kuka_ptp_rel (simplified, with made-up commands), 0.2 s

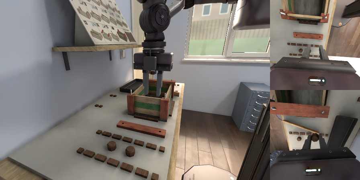R joints 98 12 -125 82 -58 12 56, 514 -67 152, 0 0 -100, 97 24 0, 26. L joints 92 75 -111 117 -72 -8 45, 377 333 177, 1 0 -100, -100 -8 0, 30. Torso joints 941. Camera 250 702 323, 43 -83 -34, -89 -45 -3

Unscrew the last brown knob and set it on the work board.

R: PTP_REL {A1 -1.84, A2 4.22, A3 -1.73, A4 1.40, A5 2.22, A6 -2.49, A7 0.63}
R: GRIP(0.0)
L: PTP_REL {A1 -0.38, A2 -0.13, A3 -0.22, A4 -0.33, A5 0.54, A6 -0.21, A7 -0.26}
SET_torso({t1 3.0})
